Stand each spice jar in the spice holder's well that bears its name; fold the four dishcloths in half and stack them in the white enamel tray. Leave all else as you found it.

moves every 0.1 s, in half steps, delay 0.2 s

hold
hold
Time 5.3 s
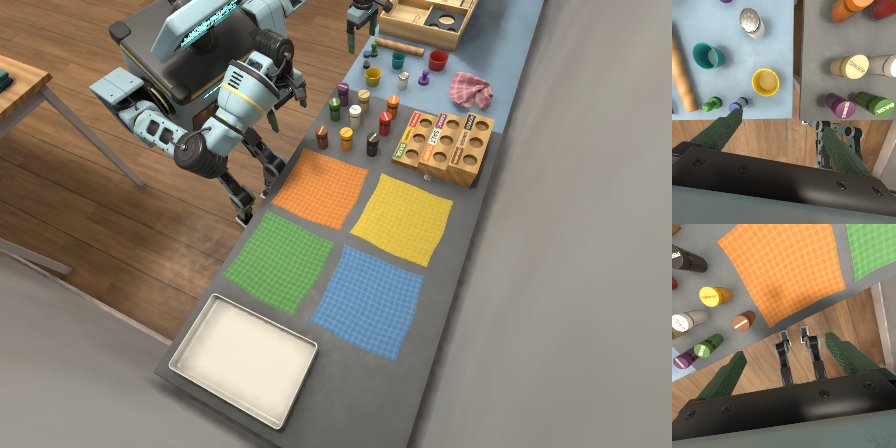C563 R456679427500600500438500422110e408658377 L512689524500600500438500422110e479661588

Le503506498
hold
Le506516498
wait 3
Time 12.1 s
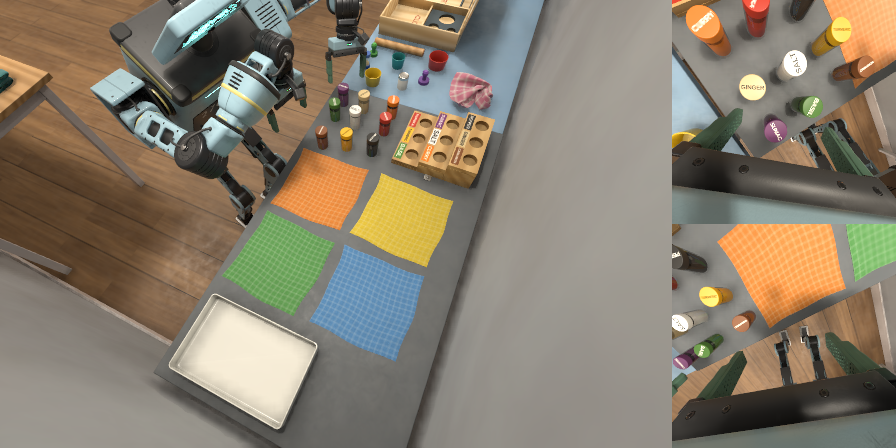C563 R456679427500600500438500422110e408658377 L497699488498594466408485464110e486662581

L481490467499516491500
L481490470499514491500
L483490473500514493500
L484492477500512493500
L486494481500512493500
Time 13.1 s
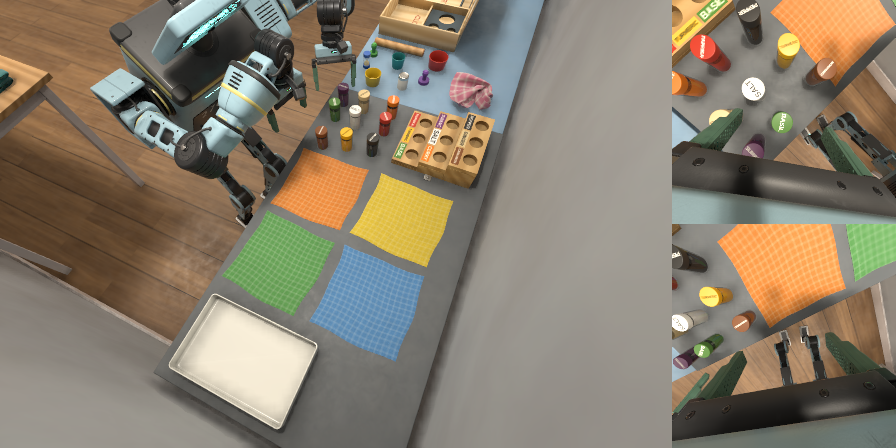C563 R456679427500600500438500422110e408658377 L488694475503594466401498486110e492652570

L495498494500504497500
hold
hold
R498502480498498497500e483488483 L500506500496500501493
R494504457494496492500e461474464 L502512499493500500482
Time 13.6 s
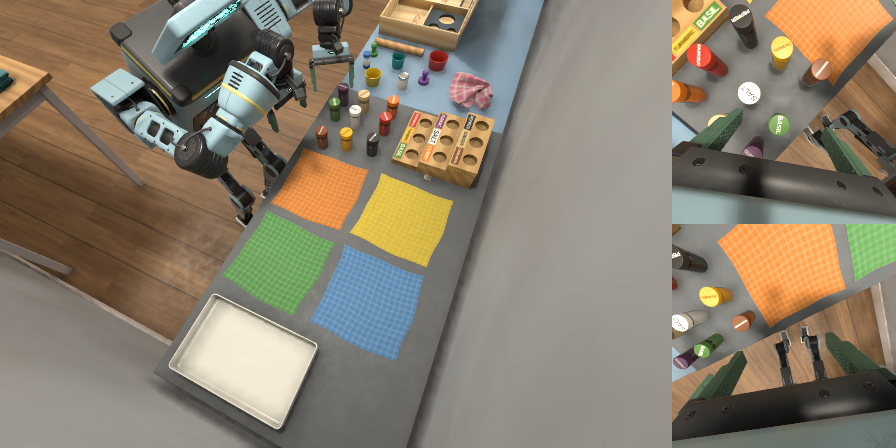C563 R456679427500600500438500422110e408658377 L487694474504594466401500489110e492651569

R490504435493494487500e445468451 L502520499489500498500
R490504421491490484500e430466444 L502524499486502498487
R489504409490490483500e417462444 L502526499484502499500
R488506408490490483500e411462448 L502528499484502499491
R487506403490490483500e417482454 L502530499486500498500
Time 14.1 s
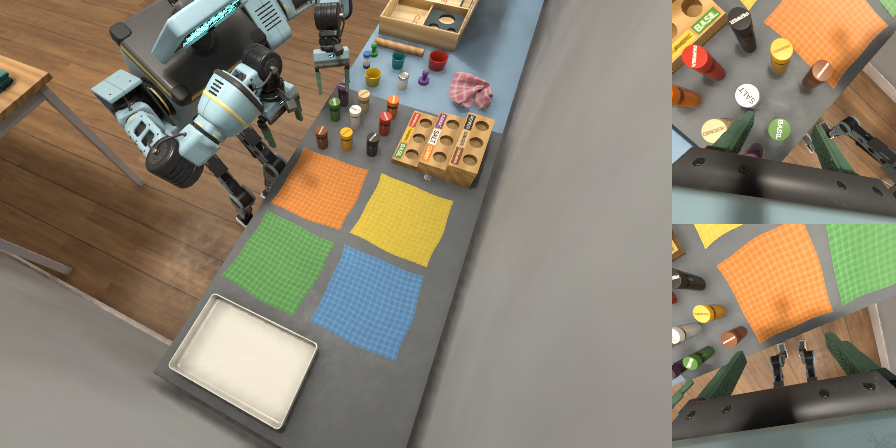C563 R454680410512599493443501418110e393650365 L488699473504590456401500490079e490657574

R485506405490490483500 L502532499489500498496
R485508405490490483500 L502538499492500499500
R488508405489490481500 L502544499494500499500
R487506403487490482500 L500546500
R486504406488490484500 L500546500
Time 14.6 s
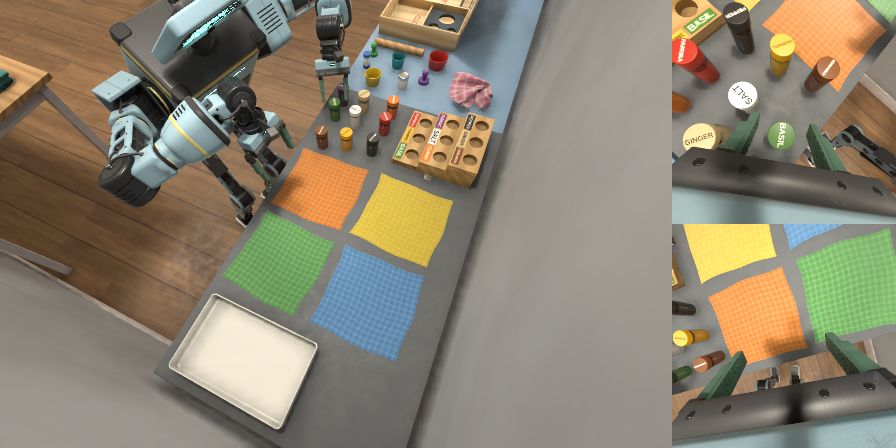C563 R451682383530594486452502412110e371652352 L488709473505585448400500490066e488663579

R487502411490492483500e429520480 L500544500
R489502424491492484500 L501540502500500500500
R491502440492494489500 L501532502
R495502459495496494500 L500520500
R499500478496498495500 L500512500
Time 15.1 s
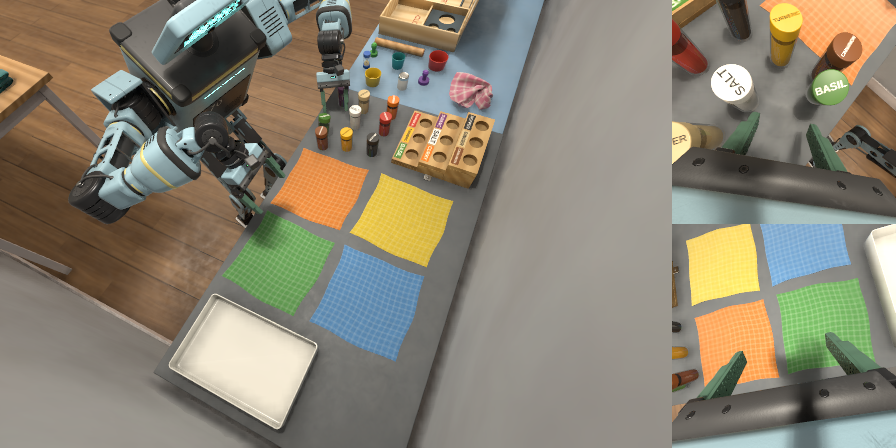C563 R447683362544588481459500409110e354658347 L488720473505585447400500490066e488666579

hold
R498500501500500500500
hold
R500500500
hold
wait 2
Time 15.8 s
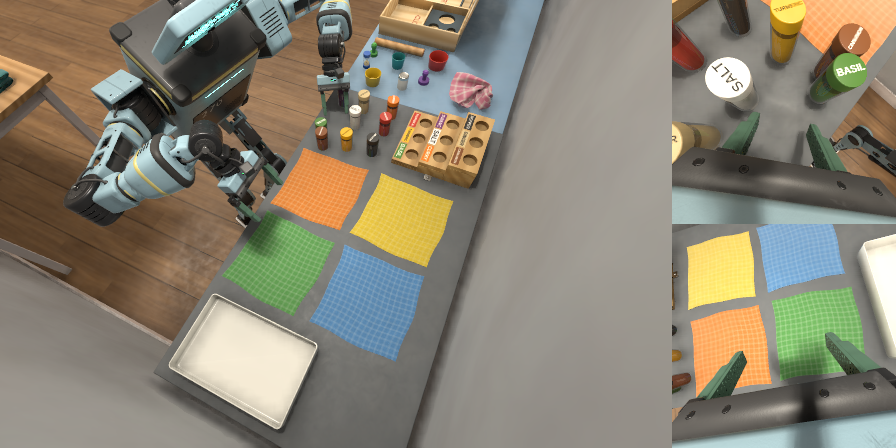C563 R447683359546587480460500408110e352659347 L488722473505585447400500490066e489666579

hold
L500486500500502500500
L500472497
L500460497500502500500
L499450496500504500500
L499446496
L496448491500502500500
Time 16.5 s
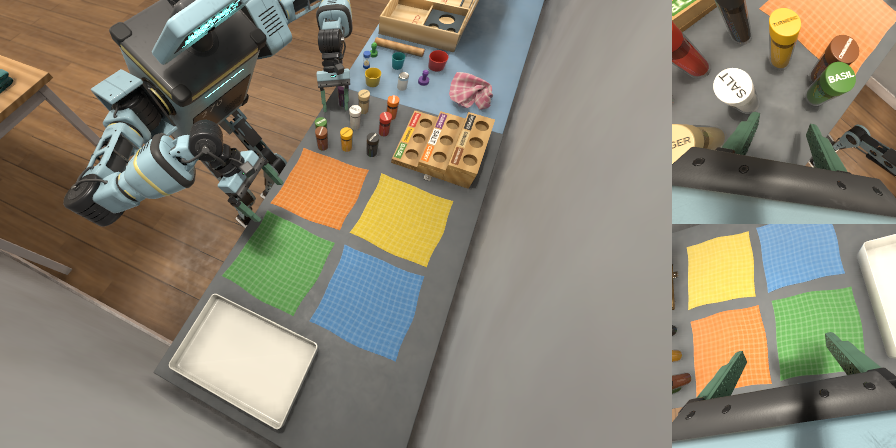C563 R447683359546587480460500408110e352659347 L488716473505585447400500492066e488665579

L489462478500502500500
L481478464e523476461
L474490454
L471498449
L470498448
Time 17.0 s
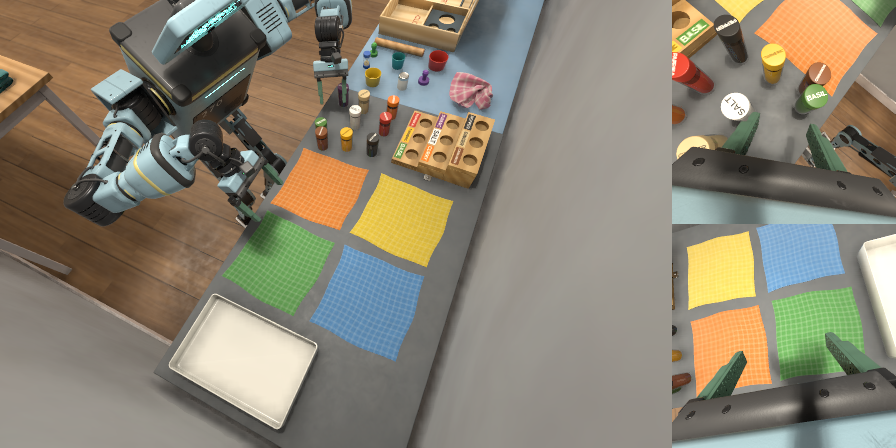C563 R447683359546587480460500408110e352659347 L486705468504585447400500494066e491659574

L470500448
L472502454
L476504460
L486506473
L492510486
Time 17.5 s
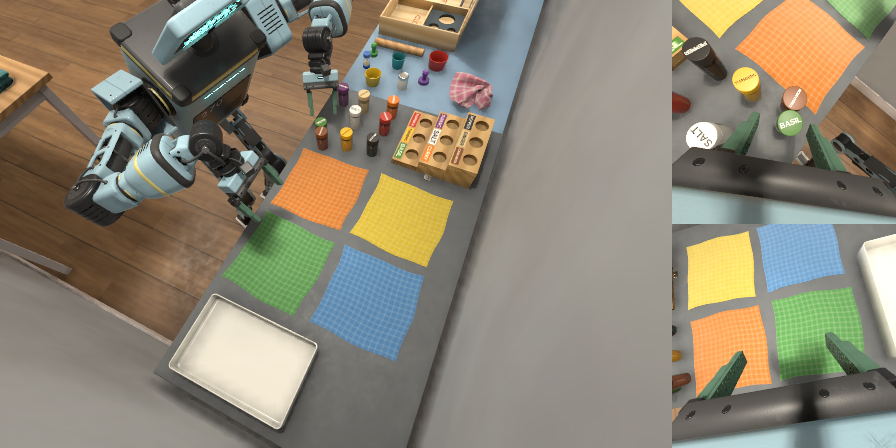C563 R447683359546587480460500408110e352659347 L477705453504585448400500494066e498649554

hold
hold
hold
hold
hold
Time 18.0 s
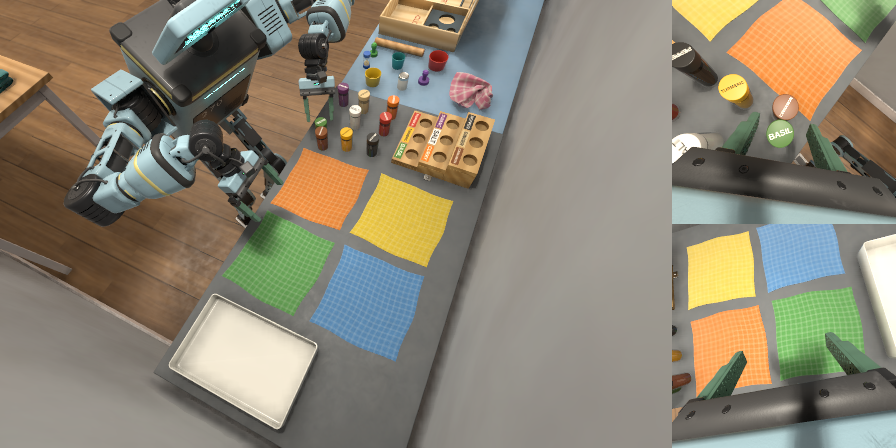C563 R447683359546587480460500408110e352659347 L476706451503585447400500494066e499648552

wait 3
L500508500
L500516500
L500524500
L500530500e508520497
L500532500
L500534500
